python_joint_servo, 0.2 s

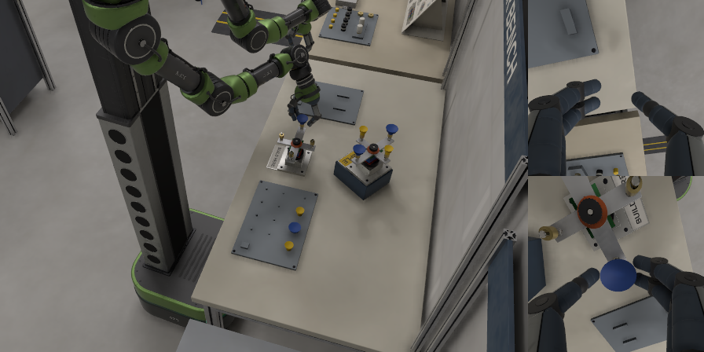R joints -64 29 60 -38 -86 -99, 385 251 146, -5 -5 -100, -96 29 3, 39, tips 0 -28 145, 12 28 146, -12 27 146. L joints 63 16 76 -40 -101 -80, 233 668 121, -1 0 -100, -98 22 1, 36, tips 0 27 145, 12 -26 147, -12 -26 146. Torso joints 841. Base. Camera 709 -1020 1374, -22 61 -76, 94 35 1
right.servo_j([-1.116, 0.511, 1.043, -0.672, -1.501, -1.729])
right.gripper.move(0.039)
right.move_thumb(0.000, -0.028, 0.145)
right.move_index(0.012, 0.028, 0.146)
right.move_middle(-0.012, 0.027, 0.146)
left.servo_j([1.094, 0.280, 1.320, -0.691, -1.758, -1.389])
left.gripper.move(0.036)
left.move_thumb(0.000, 0.027, 0.145)
left.move_index(0.012, -0.026, 0.147)
left.move_middle(-0.012, -0.026, 0.146)
torso.move(0.841)
base.move(0.000, 0.000, 0.000)

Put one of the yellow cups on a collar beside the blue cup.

right.servo_j([-1.116, 0.514, 1.038, -0.672, -1.500, -1.728])
right.gripper.move(0.045)
right.move_thumb(0.000, -0.032, 0.146)
right.move_index(0.012, 0.031, 0.146)
right.move_middle(-0.012, 0.031, 0.147)
